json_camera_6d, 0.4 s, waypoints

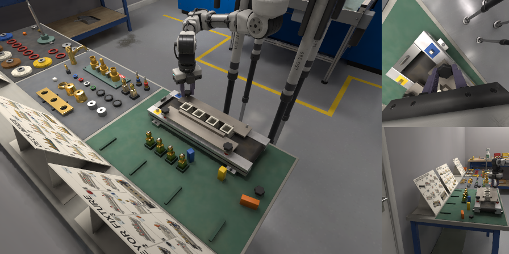R -15 -151 984, 0 68 73, 93 -28 26, 32. Base. Camera 715, 0 -69 -73
{"arm": {"position": [-0.015, -0.151, 0.984], "rotation": [-0.380, -0.674, 0.634, 0.925, -0.278, 0.259], "gripper": 0.032}, "base": [0.000, 0.000, 0.000]}

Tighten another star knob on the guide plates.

{"arm": {"position": [-0.016, -0.150, 0.984], "rotation": [-0.379, -0.674, 0.634, 0.925, -0.277, 0.259], "gripper": 0.046}, "base": [0.000, 0.000, 0.000]}
